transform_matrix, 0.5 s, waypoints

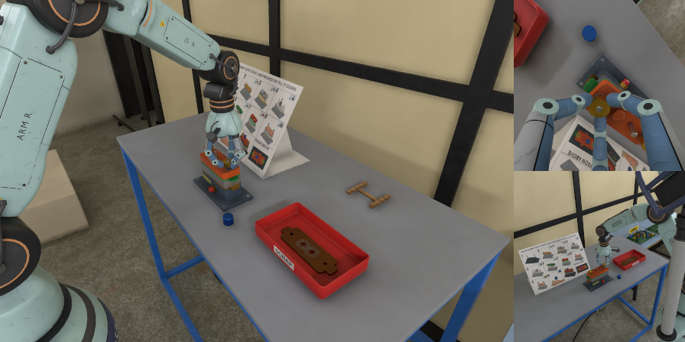R 458 217 127, 0 -1 -100, -34 94 -1, 24, tips 0 -19 145, 16 10 145, -18 12 146. Base. Camera 201 -495 568, 36 76 -53, 89 -45 -4
matrix: -0.940 -0.340 -0.003 0.458 -0.340 0.940 -0.012 0.217 0.007 -0.010 -1.000 0.127; gripper: 0.024; thumb: 0.000 -0.019 0.145; index: 0.016 0.010 0.145; middle: -0.018 0.012 0.146
base: 0.000 0.000 0.000

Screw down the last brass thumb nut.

matrix: -0.663 0.749 -0.007 0.459 0.749 0.663 -0.010 0.216 -0.002 -0.012 -1.000 0.127; gripper: 0.009; thumb: 0.000 -0.012 0.142; index: 0.007 0.004 0.141; middle: -0.007 0.001 0.140
